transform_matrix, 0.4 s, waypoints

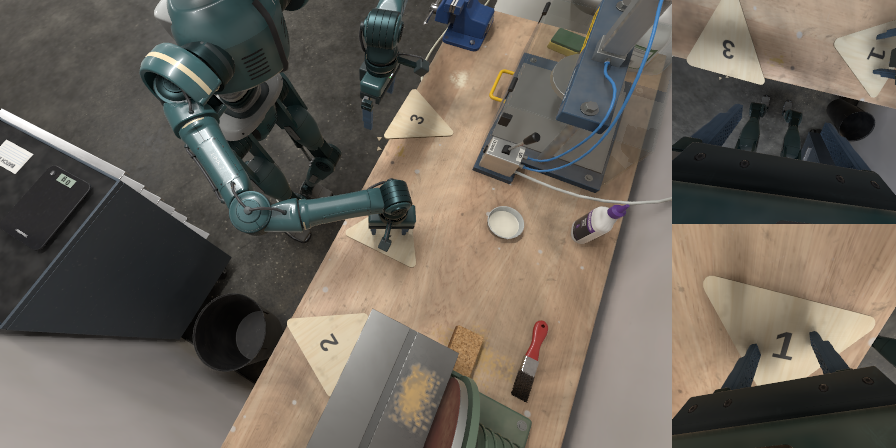R 555 -208 898, 0 0 -100, -90 -43 0, 70. L 416 9 1088, 0 0 -100, 0 -100 0, 110. Camera 633 -510 1752, -24 28 -93, 88 47 -8
right matrix: 0.433 -0.901 0.000 0.555 -0.901 -0.433 0.000 -0.208 0.000 0.000 -1.000 0.898; gripper: 0.070
left matrix: 1.000 0.001 0.001 0.416 0.001 -1.000 -0.001 0.009 0.001 0.001 -1.000 1.088; gripper: 0.110

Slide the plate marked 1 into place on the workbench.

right matrix: 0.347 -0.938 0.000 0.553 -0.938 -0.347 0.002 -0.232 -0.002 -0.001 -1.000 0.894
left matrix: 1.000 0.001 0.000 0.417 0.001 -1.000 0.000 0.009 0.000 0.000 -1.000 1.088
